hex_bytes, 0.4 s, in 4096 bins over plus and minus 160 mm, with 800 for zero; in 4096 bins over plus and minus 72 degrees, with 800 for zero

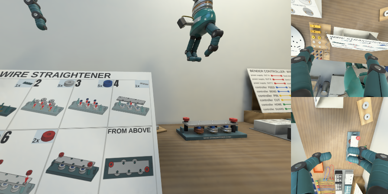R 191 -117 336, 1 100 0, -15 0 99, 36, tips 0 -27 129, 12 26 131, -12 26 131. L -338 -178 241, 0 100 0, 99 0 16, 126, tips 0 75 145, 12 -74 147, -12 -74 147. Base. Head -9 2. Camera 200, 0 4 100, 100 0 0

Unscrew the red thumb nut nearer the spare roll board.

800800800800800800B6A80080080080080080080080080080080080080080080000080080080080080080080080080082A60F81F800800
